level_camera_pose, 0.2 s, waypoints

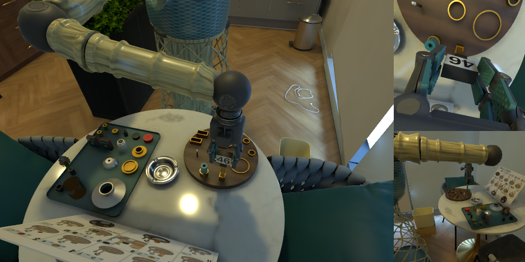R 67 533 406, 0 100 -1, 95 0 -31, 52. Camera 1431, -2 72 69, 100 3 0
R517633351500600499595500469052

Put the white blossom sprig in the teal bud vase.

R517631351
